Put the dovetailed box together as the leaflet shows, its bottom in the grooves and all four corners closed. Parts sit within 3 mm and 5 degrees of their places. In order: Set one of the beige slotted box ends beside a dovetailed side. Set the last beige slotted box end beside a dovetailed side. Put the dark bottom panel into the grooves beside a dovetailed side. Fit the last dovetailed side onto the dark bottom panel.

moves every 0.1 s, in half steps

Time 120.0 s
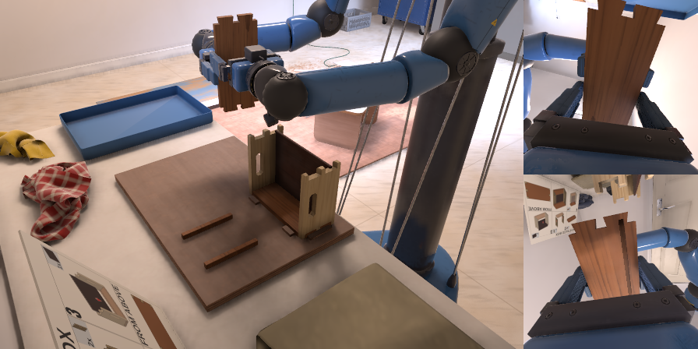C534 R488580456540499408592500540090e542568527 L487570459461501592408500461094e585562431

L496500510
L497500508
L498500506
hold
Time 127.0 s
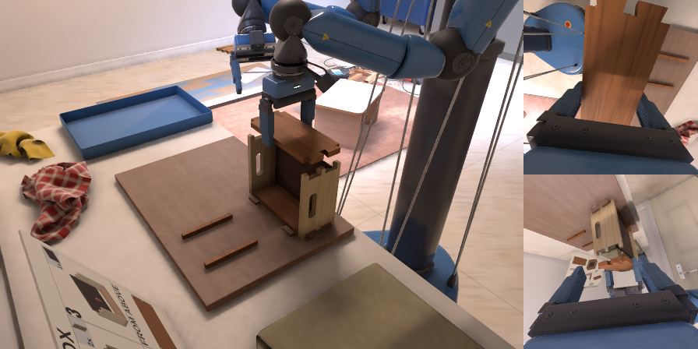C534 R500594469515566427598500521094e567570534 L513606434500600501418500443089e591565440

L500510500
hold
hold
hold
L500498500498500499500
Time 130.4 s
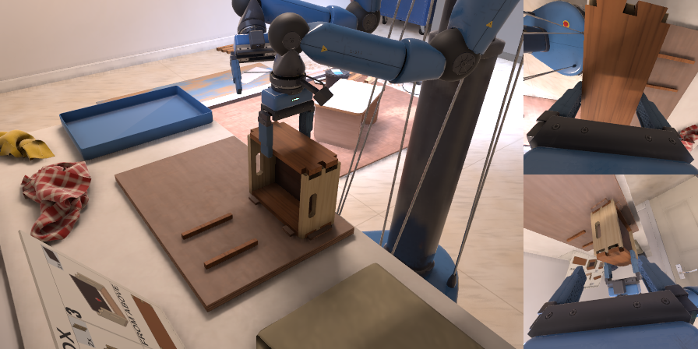C534 R500594469515566427598500521094e567570533 L513612434500600500418500443089e591565441

L501504498
L500504500
L502502501
L502502501
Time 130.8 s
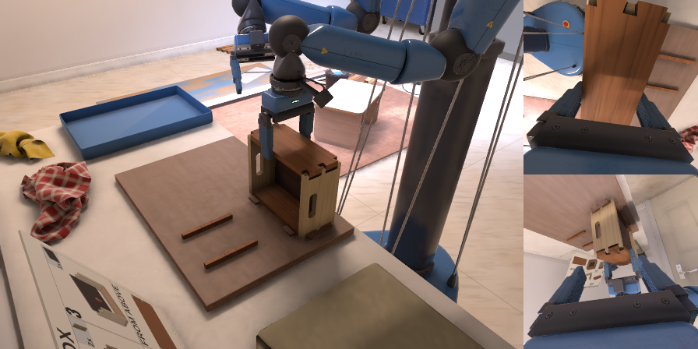C534 R500594469515566427598500521094e567570533 L513613434500600500418500443089e592565441

L500502500
L501502498
L499502497
L500504500
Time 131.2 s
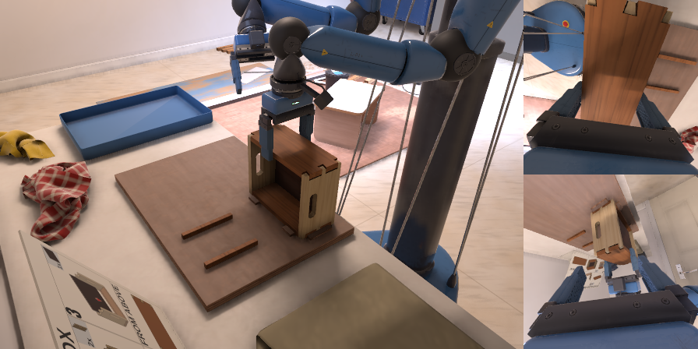C534 R500594469515566427598500521094e567570533 L513614434500600500418500443089e592565440

L500502500
L500502500
L500502500
hold
L501504498
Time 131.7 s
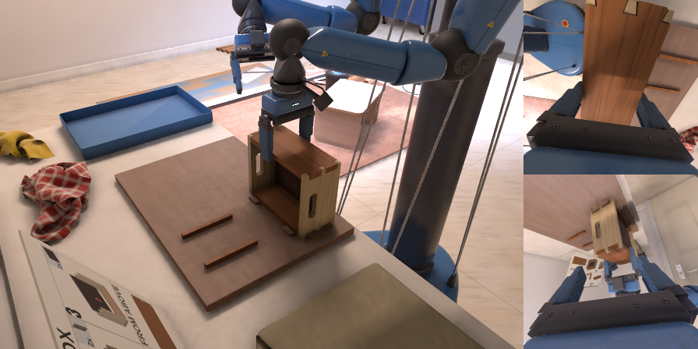C534 R500594469515566427598500521094e567570533 L513614434500600500418500443089e592565441

hold
hold
L500500500500500500500
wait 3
L500500500500500500514
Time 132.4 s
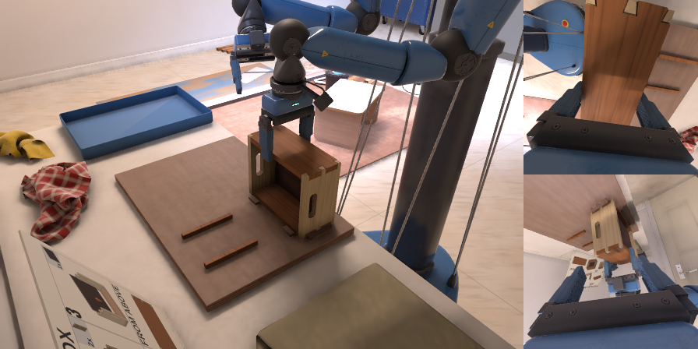C534 R500594469515566427598500521094e567570533 L513614434500600500418500443089e592565441

L500502500
L501502498
hold
hold
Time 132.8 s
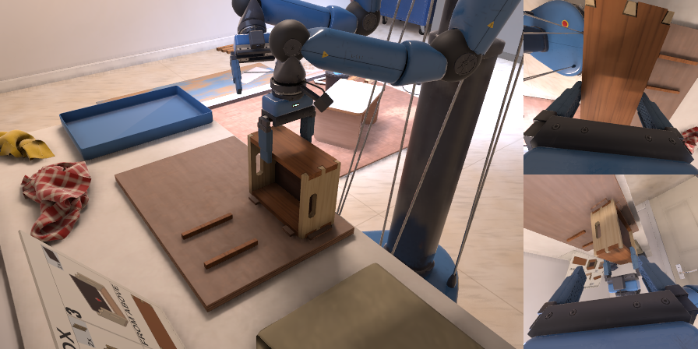C534 R500594469515566427598500521094e567570533 L513615433500600500418500443094e592565440

L500498500
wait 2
L500498500
L500494500
L499490502
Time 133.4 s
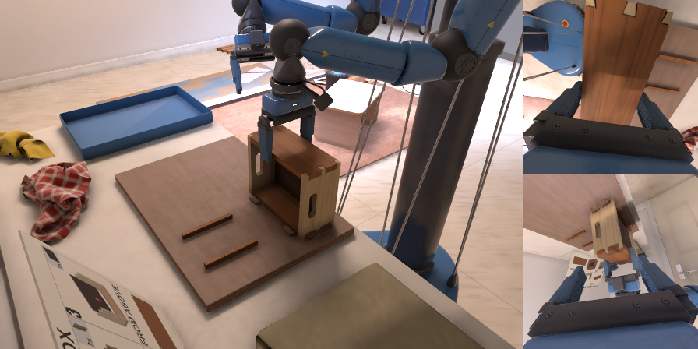C534 R500594469515566427598500521094e567570533 L513614433500600500418500443094e592565440

L500486500
L500482500
L500480500
L502478501
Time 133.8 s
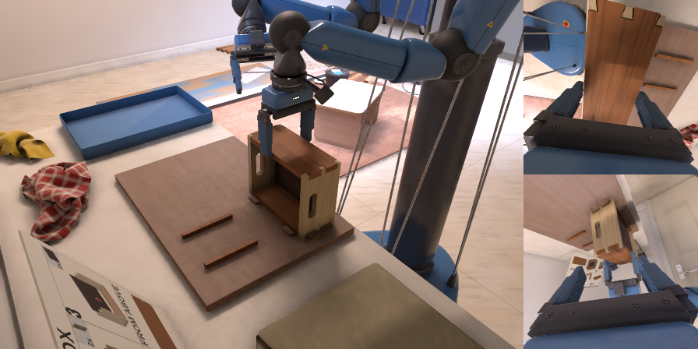C534 R500594469515566427598500521094e567570533 L513610434500600500418500443094e591565440

L500478500
L500482500
L500486500
L502490501
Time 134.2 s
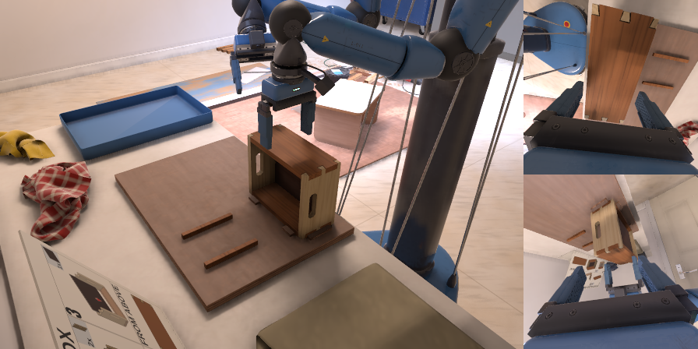C534 R500594469515566427598500521094e567570533 L513606434500600500418500443094e591565440

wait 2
L500500500
hold
R501500498500500500460 L500500500500500500460
R502500497502500501460 L501500498500500500460
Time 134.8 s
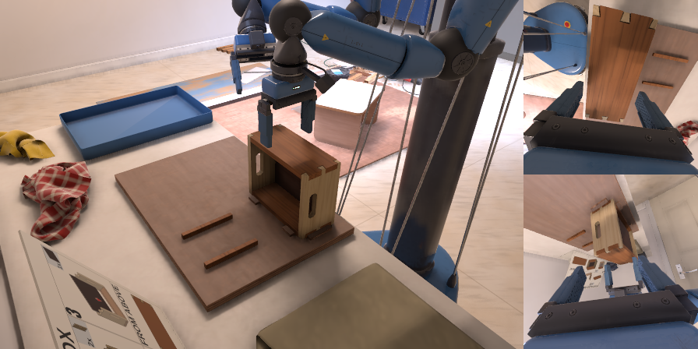C534 R500594469515566427598500521094e567570534 L513606434500600500418500443094e591565440

R503502495506498502460 L503500495500500500460
R503506488510494504500 L506500490
R502508482513492506460 L511500486
R504510479517490506464 L514500483
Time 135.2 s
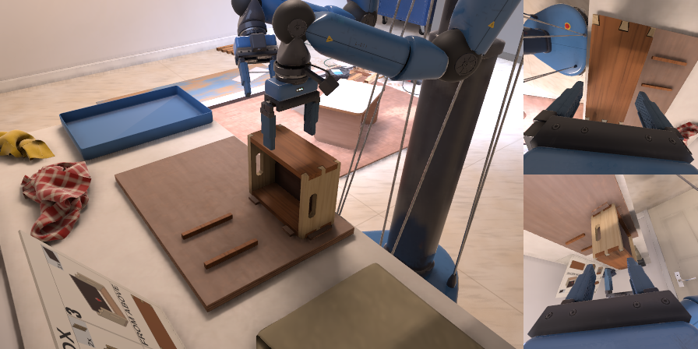C534 R501596466516573433597502525050e565570533 L515606431500600500418500443094e592565440

R506510475519488507500 L513500480
R505508474520488510500 L513500480500500500460
R503508476520490510500 L515500481500500500461
R505508477521490508500 L514500483
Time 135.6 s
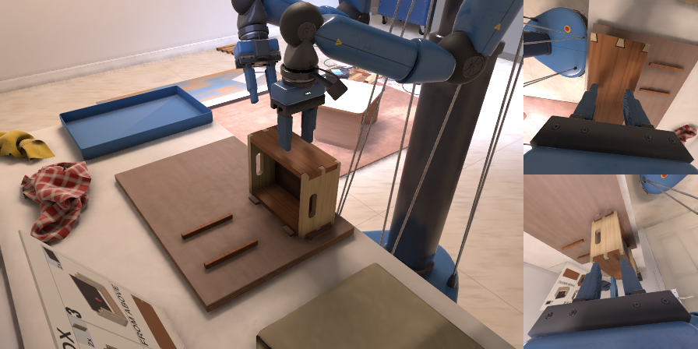C534 R502598460516583447594503534036e559570531 L518606427500600500418500443038e594566439

R507508478521490508500 L512500481
R505508477519488507500 L513500480
R502510478519488507500 L515500481
R501508477519490507500 L515500481
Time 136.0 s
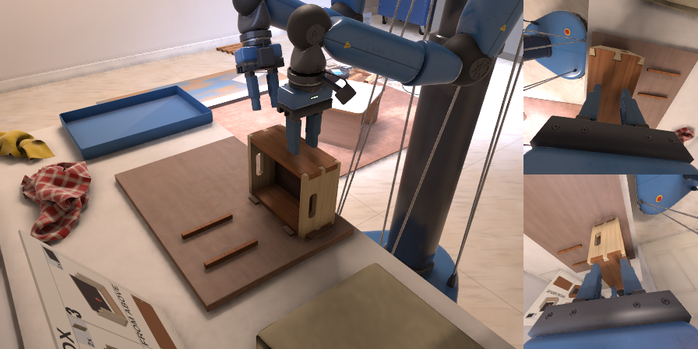C534 R503600455515591462590503543036e554570527 L521606422500600500418500443035e596567438

R502508478521490508500 L515500481
R502510478520488510500 L515500481
R503510476518488509500 L515498481
R503508476519490507500 L515498481
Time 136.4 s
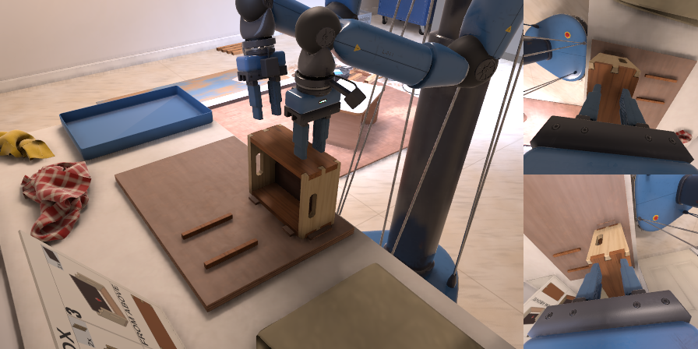C534 R503602450511597477586502551036e549569520 L524606418500600500418500443035e598567437

R505508477519490507500 L514502483
R503510481516490508500 L514502483
R501514487513492506500 L511502486
R502520494508496503500 L508508491
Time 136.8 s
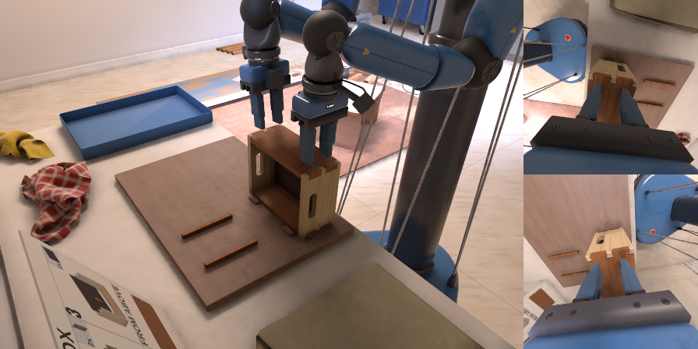C534 R504605446507599489583500556036e547568514 L526607415500600501418500443035e600568437

R501520498503498502500 L505512496
R502514501 L500510500
R500508500 L497506501
hold
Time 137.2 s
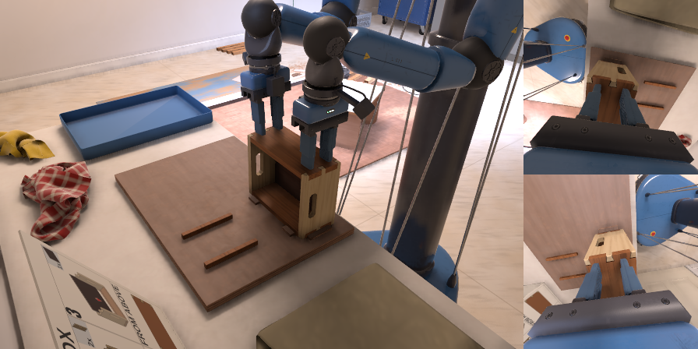C534 R504608446507599490582500557036e547568514 L526609414500600500418500443035e601568437

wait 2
R500500500
L502500501
R500502500 L502502501
R500504500 L500504500
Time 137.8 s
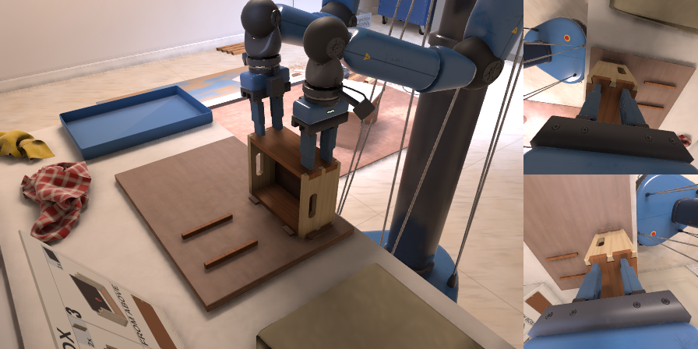C534 R504609446507599490582500557036e547568514 L527609414500600500418500443035e601568437

R500506500 L500506500
R500506500 L500504500
R500506500 L502504501
R500508500 L500508500
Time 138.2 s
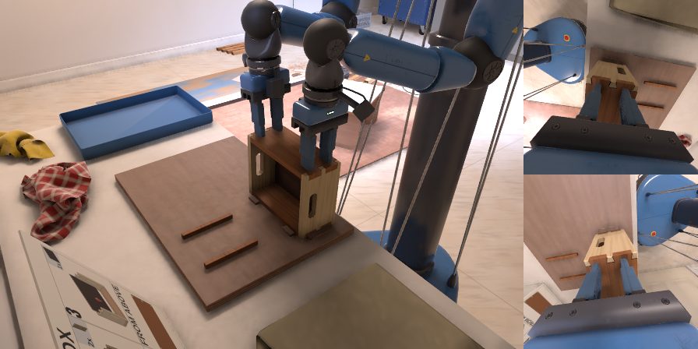C534 R504609446507599490582500557036e547568514 L526610414500600500418500443035e601568437

R500512500 L500510500
R500514500 L500512500
R500516500 L500514500
R500518500 L500516500500500500500
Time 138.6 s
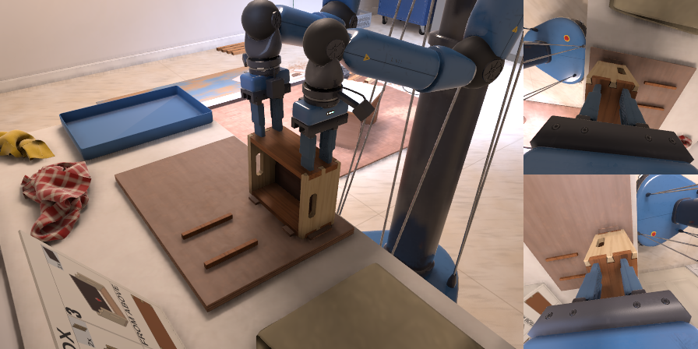C534 R504609446506599490582500557036e547568514 L526610414500600500418500443035e601568437

R500520500 L500520500
R500524500
R500526500 L500524500
R500528500
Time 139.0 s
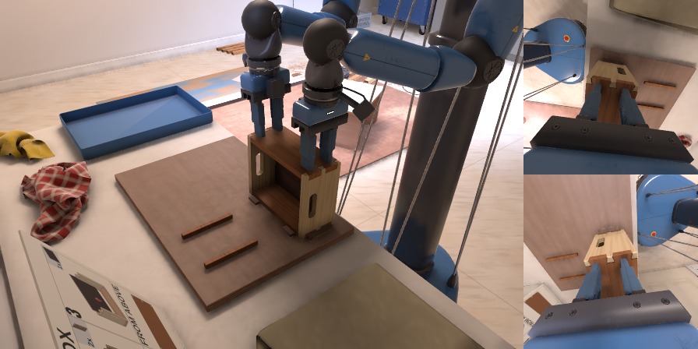C534 R504609446506599490582500557036e546567513 L527610414500600500418500443035e600568437

R500530500 L500528500
R495504497 L495504497
hold
L495504497500500500500
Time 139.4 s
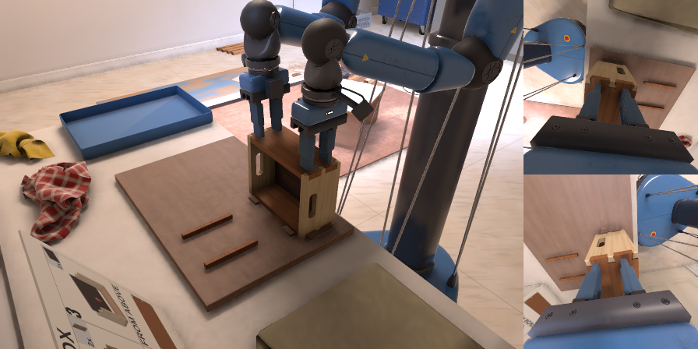C534 R503609446507599491582500557036e546568513 L526610414500600500418500443036e600568437

R500504500500500500500
hold
hold
R498498499500500500540 L498498499500500500540
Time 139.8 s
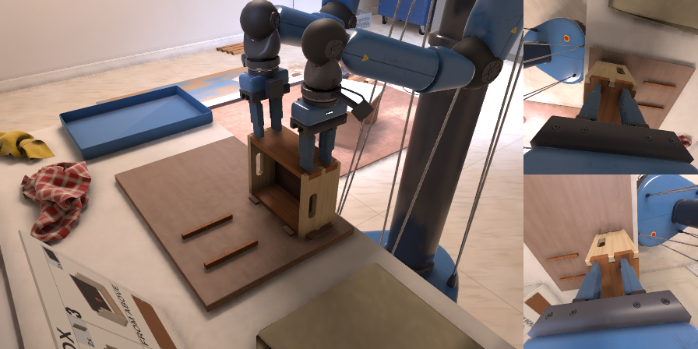C534 R503609446507599491582500557036e546568513 L526610414500600500418500443035e600568437

R500492500500500500540 L498492499500500500540
R501482503498500499540 L501480498500498500540
R502474508498502499540 L507472497502498501540
R502472515496508500535 L515472495504492505540
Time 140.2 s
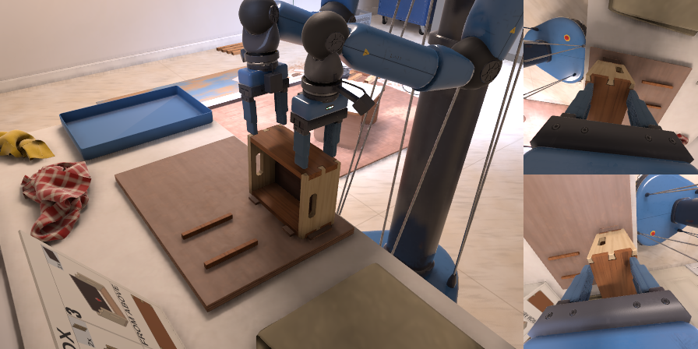C534 R503606446507599490583500556074e546568513 L526606413500600500418500443068e600568436

R503476525491514499500 L526476493506486509500
R503482533489518498500 L535482489509484513500
R502484537488520497500 L538486489509482513500
R501484536488518497500 L538486489509480513500
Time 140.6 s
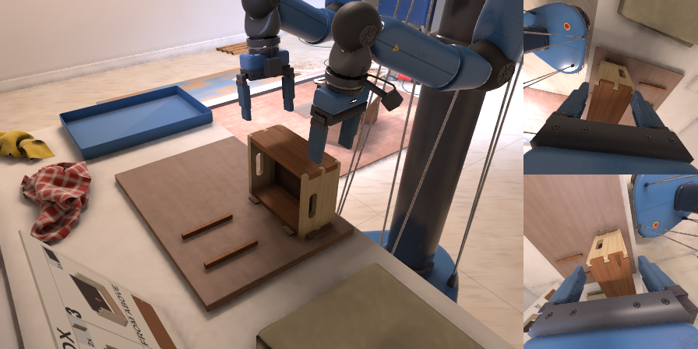C534 R503601453506598481589503545094e550569520 L533601411491599506426497433075e608569437

R500484538488518497500 L535486489509480513500
R500486538489520495500 L534484488510480514500
R501486536489520495500 L535484487510480514500
R501486536488520497500 L535484487509480513500
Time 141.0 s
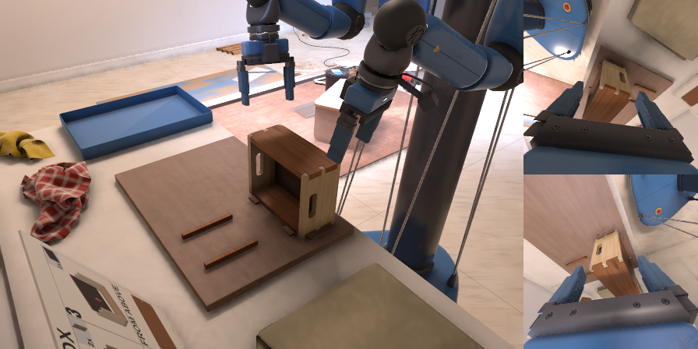C534 R503598461506596471595503531094e556570528 L541598408479597511438495422093e617570440

R500486538488520497500 L535484487509480513500
R500484540488520497500 L536484485509480513500
R500484540488518497500 L536486485509480513500
R500484538488518497500 L535486487509480513500
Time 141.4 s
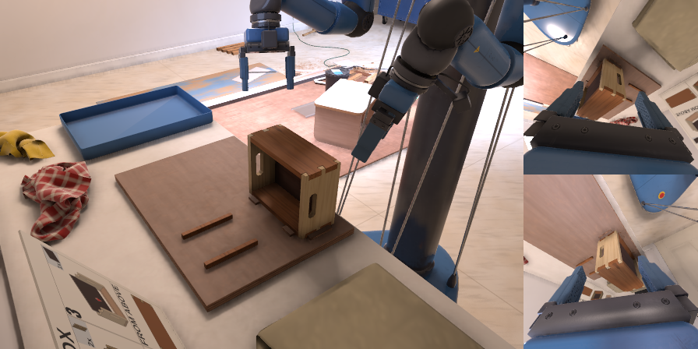C534 R503594470503592461599503516094e563570534 L549594405467594513451495413093e624570445

R500484538488520497500 L536484485510480511500
R499484539488520497500 L534484484509480513500
R497484538488520497500 L533484485509482513500
R497486534489518498500 L531486489510484511500
